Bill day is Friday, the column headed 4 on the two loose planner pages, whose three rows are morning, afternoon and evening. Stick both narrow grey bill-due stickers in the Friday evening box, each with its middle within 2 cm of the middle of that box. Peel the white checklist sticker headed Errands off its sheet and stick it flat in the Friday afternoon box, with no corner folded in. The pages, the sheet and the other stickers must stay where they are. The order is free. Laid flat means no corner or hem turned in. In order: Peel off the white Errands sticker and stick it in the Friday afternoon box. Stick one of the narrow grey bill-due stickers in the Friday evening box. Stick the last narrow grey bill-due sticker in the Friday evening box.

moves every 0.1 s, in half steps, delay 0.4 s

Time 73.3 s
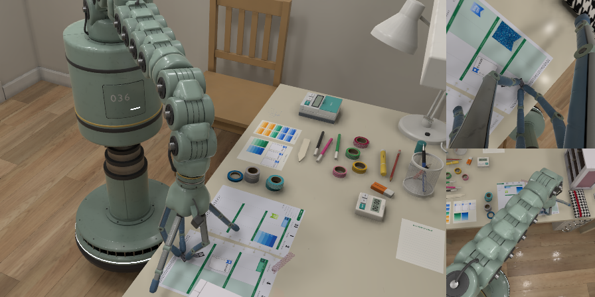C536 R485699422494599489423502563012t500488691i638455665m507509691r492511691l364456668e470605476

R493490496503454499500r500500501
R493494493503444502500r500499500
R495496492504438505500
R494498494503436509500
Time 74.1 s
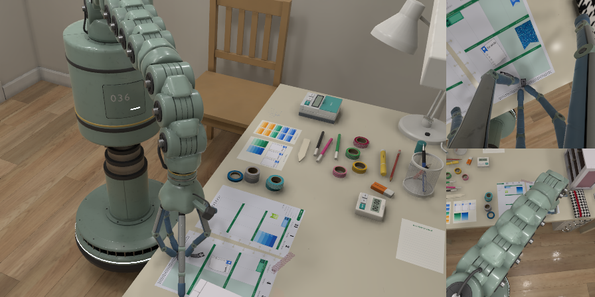C536 R483696421498599490401499516017t500485691i638455665m509512691r491512692l363455667e465599474

hold
hold
R501500498
hold
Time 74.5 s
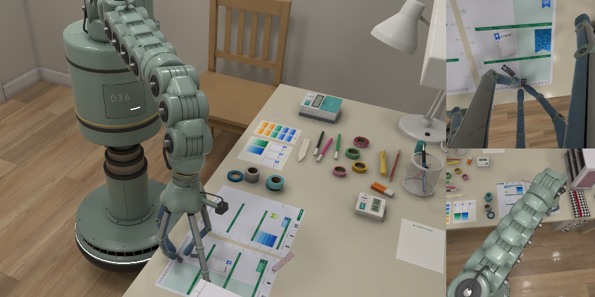C536 R483696421493599489402492482017t500485691i638455665m509512691r491512692l363455667e466606474

hold
Rr501499500l499500499
R499496502501500496500t500501499i500500501m499499499r501498499
R497494505501498491500t500506498i496501504m497495498r504495498l501500501
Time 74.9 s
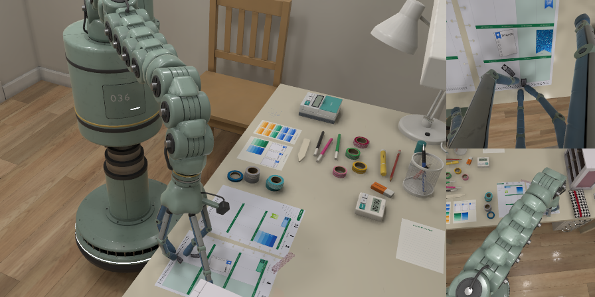C536 R483696420493599489402491481017t500485691i638455665m509512691r491512692l363455667e466607475

R497492512503498488500t500503500i500500501m498497500r501498500l498499498
R505496522504498486500t500501500i499500501m499499500r501498500l498499498
R502498525504500486500t500498502i502499498m501501501r500501501l498499497
R502500525504500486500t500499500
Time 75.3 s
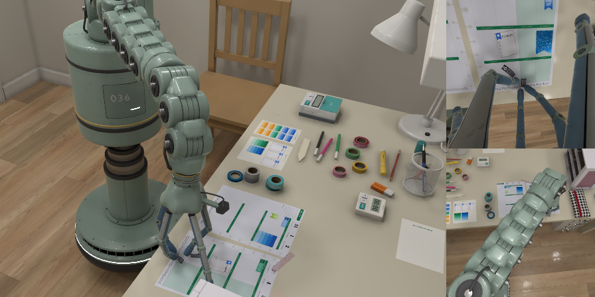C536 R483696420495599489402493481015t500486691i639455665m508511691r492511691l364456668e465606474

R509504523503498485500t500504499i500500499m498497499r502497499l500500499
R509506515503498485500t500502500i502499498m499499500r501499500l495498496
R506508509503500488500t500501500i502499498
R507510500504500491500t500504499i502499498m498497499r503496499l496499496
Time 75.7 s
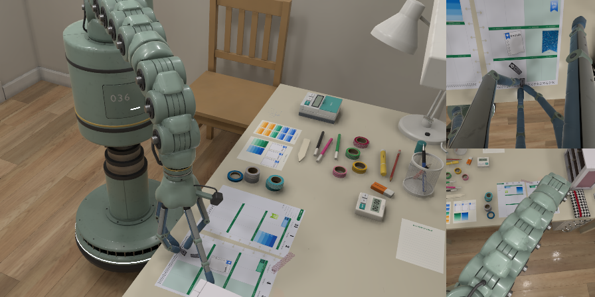C536 R484695424504599491402502480011t500488691i636456667m507509691r494509691l365456669e460594474

R503510495t500499500i502499498m500501500r500499500l497499497
R501508491t500503499i499500500m498497499r502497499l499500499
R498504489t500498502i502499498m500500501r499501501l495498495
R497502491t500501500i500500499m499498499r501498499l496499496
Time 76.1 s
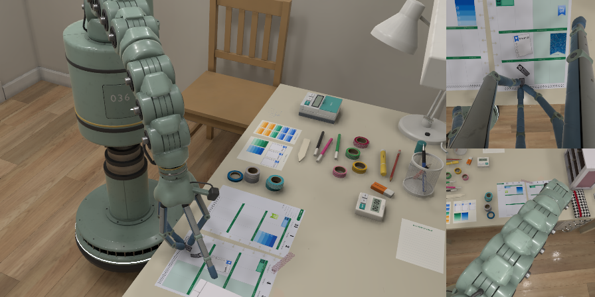C536 R486697428513599493403512479008t500490691i637455667m506509691r494508691l364456668e456591474

Rt500505498i495502504m497495498r504495498l500500499
R499500497t500499500i501500499m500499500r499501500l495498495
Rl497499497
Rt500496502i504499497m501501501l497499497
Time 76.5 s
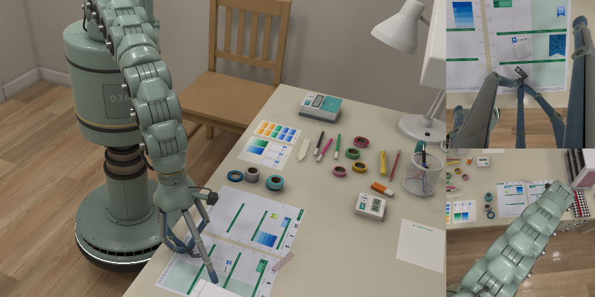C536 R486698426515599494403513479006t500491691i638455666m506508691r495507691l366456669e455594472

Rt500499501l495498495
Rl495498495
R503500499498500506500l497499497
R504502501497500515500l495498495
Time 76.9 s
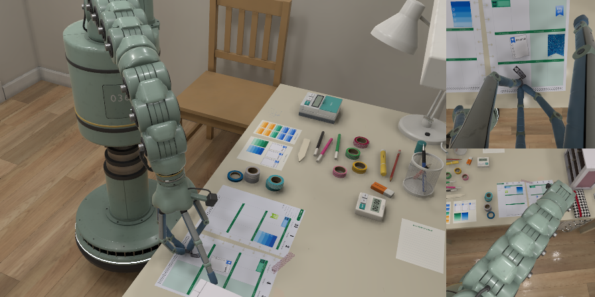C536 R486698425515599494403513479006t500491691i638455666m505507691r495507691l367457670e455595472

R507504500497502522500l495498495
R504504501498506525500l491497491
R507502500497506522500l495498495
R509502501498504518500l495498495
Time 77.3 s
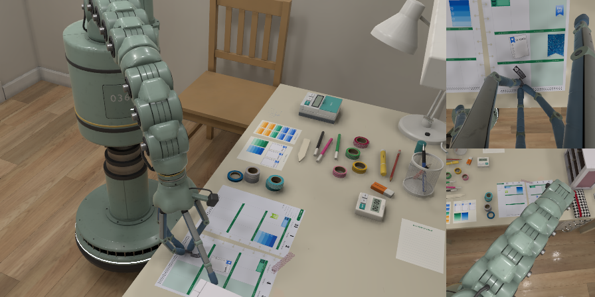C536 R486698425512599493403510479007t500490692i638455665m506508691r494508691l369457672e456595472

R511502498497502512500l495498495
R511500498495500511500e539538514
R508502503499500509500e531532515
R506502499l495498495e517520511
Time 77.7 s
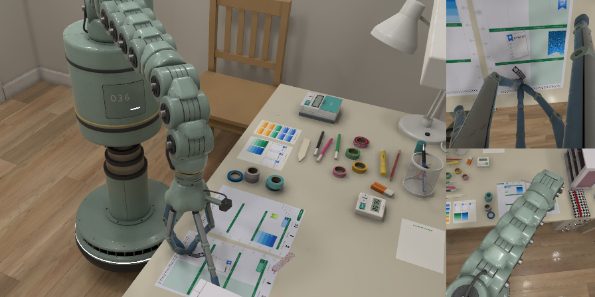C536 R486698425496600491402495482007t500490692i638455665m506508691r494508691l367457670e465601475

R500502500e508508505
R500506500e504506505
Re504506505
hold
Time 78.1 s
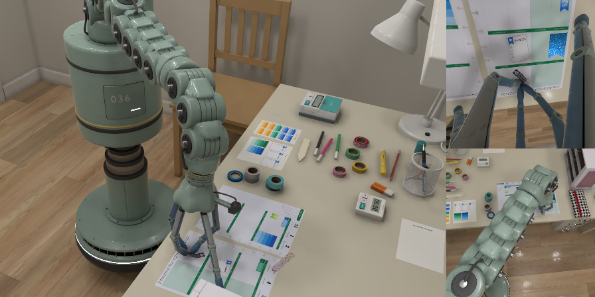C536 R488699425489599490402488483007t500490692i638455665m506508692r494508691l366456669e472609477

Rl496499496
R500504500
Re503500502
Re500494500
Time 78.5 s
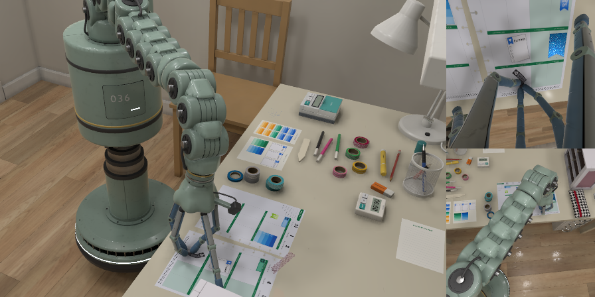C536 R488699425489599490402488483007t500491691i638455665m506508692r494508691l364456668e473611478

Rt500498501e500498500
Re497502501
Rt500497501e497502501
Re497502501
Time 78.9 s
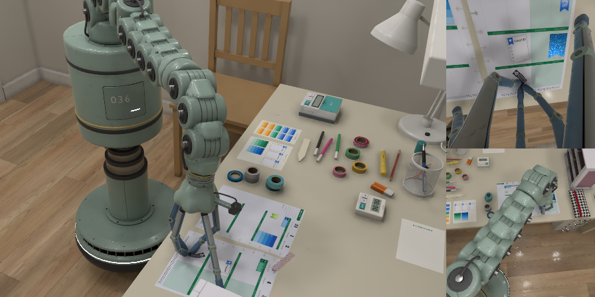C536 R488699425489599490402488483006t500492691i638455665m506508692r494508691l364456668e474611478

Rt500497502e499506502
R500502500t500497502e498504503
Re501500503
Rt500497501e502500501
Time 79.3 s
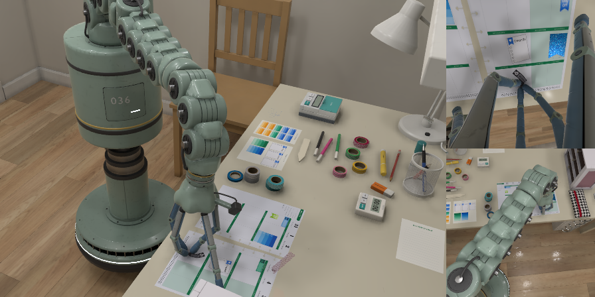C536 R488699425489599490402488483007t500492691i638455665m506508692r494508691l364456668e474610478

Re502504501
Rt500496502e497502501
Rt500496502e497502501
Rt500496502e499502502
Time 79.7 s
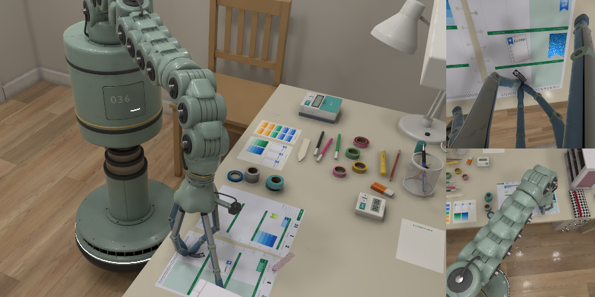C536 R488699425489599490402488483006t500491691i638455665m506508692r494508691l364456668e474611478

hold
Rt500495502
Rt500493502m501501500r499501500
R498502499
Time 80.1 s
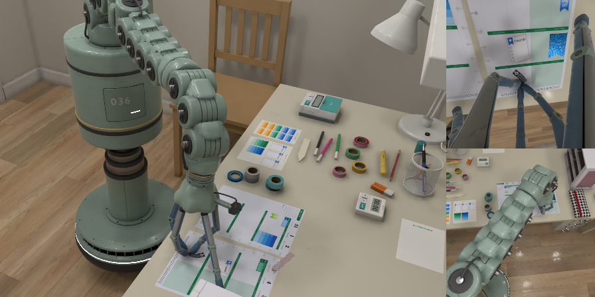C536 R488699425489599490402488483007t500491691i638455665m506508692r494508691l364456668e474610478

R497502498t500490502m502503500r498503500e499494502
R494504498t500490501m503504500r498503500e497482498
R493502500
R494502498500500500500t500488502m505506501r497503500
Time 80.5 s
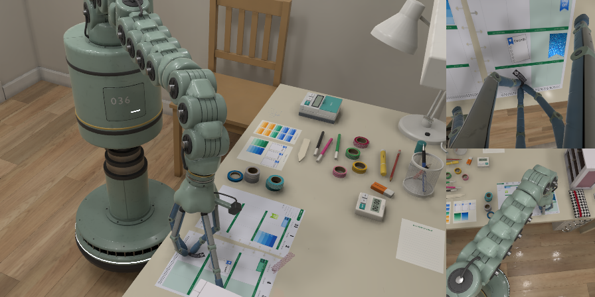C536 R488699425489599490402488483008t500490691i638455665m506508692r494508691l364456668e474610478

R496502499t500490502m502503500
Rt500490502
hold
hold
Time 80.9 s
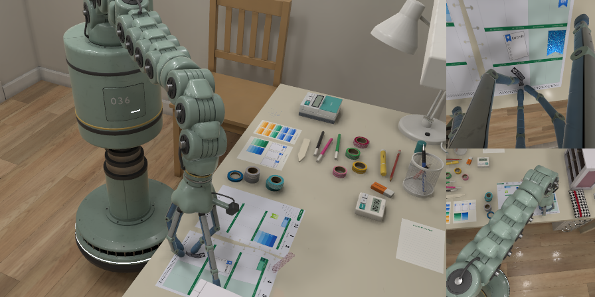C536 R486699425489599490402488483017t500485691i638455665m509512691r492511691l364456668e473609478

Rt500495502
Rt500496502
R500500500t500497502
R500496500t500495502m501501500r499502500
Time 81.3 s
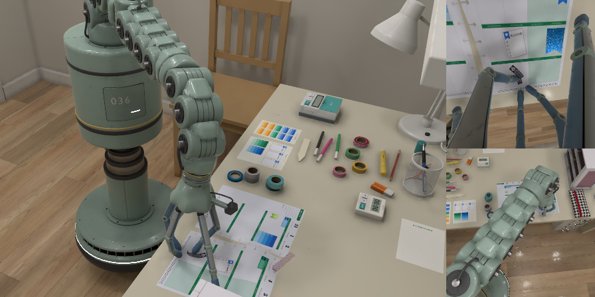C536 R486699424489599490402488483024t500479691i638455665m510514691r490514691l364456668e473607477

R499488502499500497500
R496482502499502490500t500498501
R492474505499504483500t500501499m502502500r498502500
R482474510502508475500t500503498
R478470512504512472500
R484478506504508479500t500502499
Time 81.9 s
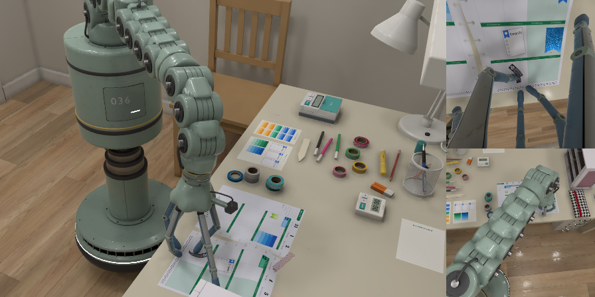C536 R486698425490599490402488483029t500476693i638455665m511515691r489515691l364456668e472604477

Rt500501500
hold
hold
R499502502500502500500
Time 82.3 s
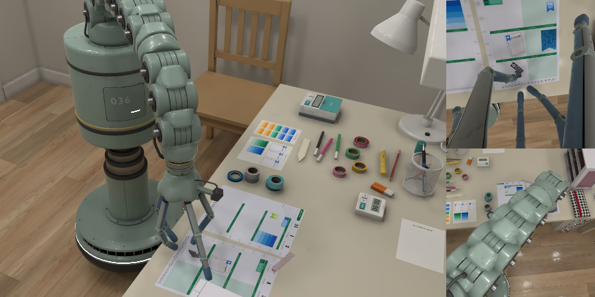C536 R484692426505599490401504488030t500478691i638455666m512517691r488517691l364456668e463588476

hold
R496496502t500497500m502503500r498503500
R482484512501506491500t500491500m505507500r495507500
R465472528502512482500t500486500m508511500r492511500
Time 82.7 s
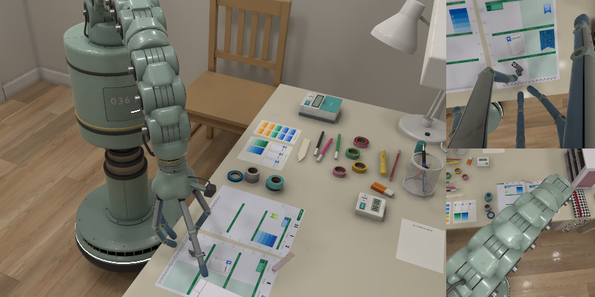C536 R483691426509599491401508489030t500479691i638455666m512517691r488517691l364456668e460587476

R448458543504518476500t500483500m510514500r490514500
R441450550503522473500t500484500m510514500r490514500
R431442558505526467500
R427438564506526466500
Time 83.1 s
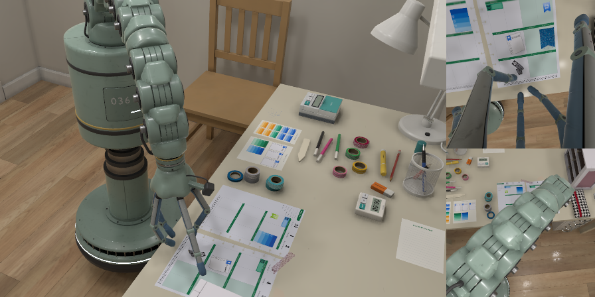C536 R482690428511599491401511492037t500475691i638455666m514520691r486520691l364456668e458584476

R428440563506526466500
R436446558506524468500
R449458545508518474500
R461470530506512480500
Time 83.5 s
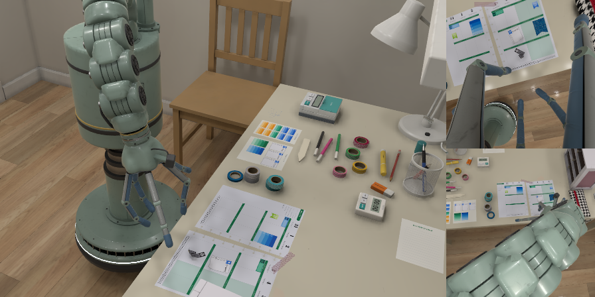C536 R471680438529595488405530507076t500455691i638455666m526536691r474536692l364456668e437568482

R480484516505506489500
R490494505
hold
hold
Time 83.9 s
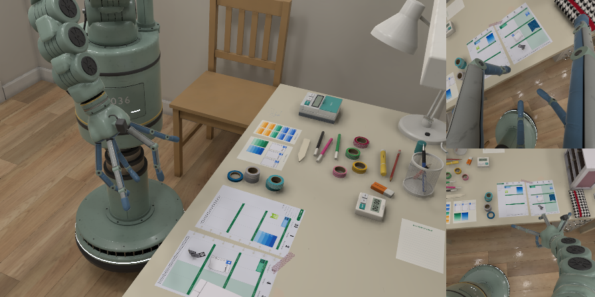C536 R459668450548586483417551524079t500454691i638455666m527537691r473537691l364456668e408560494

hold
hold
hold
hold
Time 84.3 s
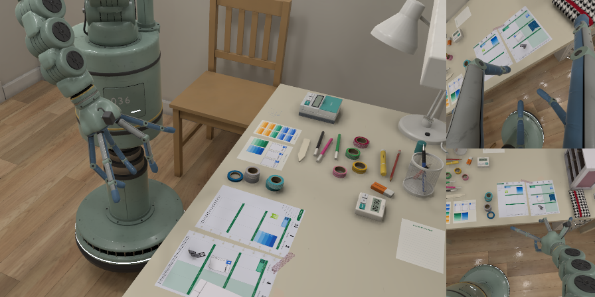C536 R457666452552584483420554527079t500454691i638455666m527537691r473537691l364456668e402560496

hold
hold
hold
hold
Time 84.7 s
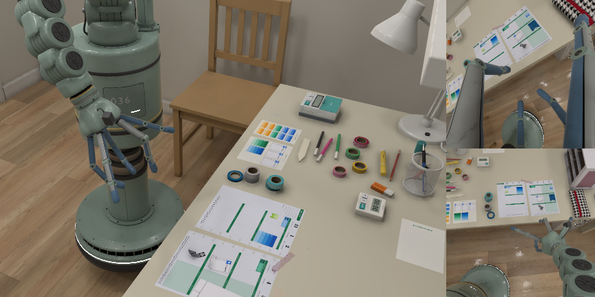C536 R457666452551584484420554527079t500454691i638455666m527537691r473537691l364456668e402560496

hold
hold
hold
hold
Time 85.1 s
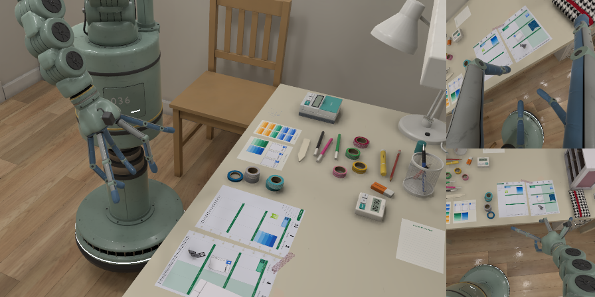C536 R457666452551584483420554527079t500454691i638455666m527537691r473537691l364456668e402560496

hold
hold
hold
hold
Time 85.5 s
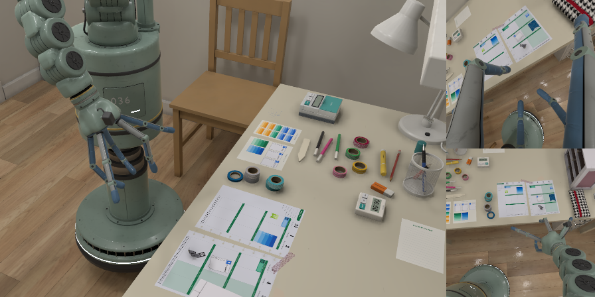C536 R457666452551584483420554527079t500454691i638455666m527537691r473537691l364456668e402560496

done
